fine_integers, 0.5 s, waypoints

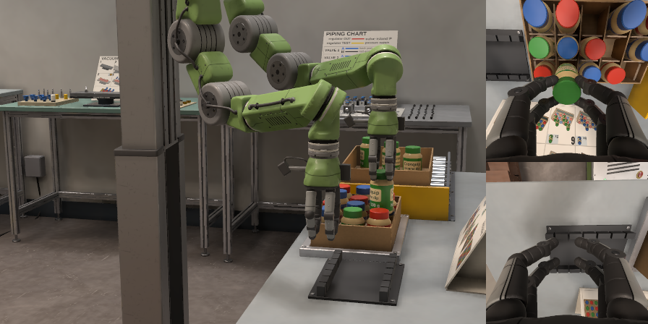R 363 -441 62, 0 -1 -100, 9 100 0, 24, tips 19 -20 146, 18 20 146, -18 20 146, -18 -20 147. L 481 -133 116, 0 0 -100, 10 99 0, 23, tips 19 19 146, 18 -20 146, -18 -18 146, -18 18 146. Base. Camera 454 -1881 474, -17 97 -19, 99 17 -1
36333,-44127,6173,1435,31351,-79,2372,1852,-1987,14638,1842,1985,14621,-1842,1953,14624,-1842,-2033,14664,48144,-13288,11608,1637,31347,-28,2310,1927,1872,14560,1842,-2038,14582,-1842,-1833,14552,-1842,1785,14565,0,0,0

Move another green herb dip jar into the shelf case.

36330,-44140,6171,1435,31353,-101,2422,1853,-1951,14605,1842,2009,14625,-1842,1976,14628,-1842,-2057,14581,48128,-13295,8933,1639,31348,-30,829,1832,-330,13557,2042,1461,12786,-1642,1366,12952,-1642,-1416,12915,-2,2,2
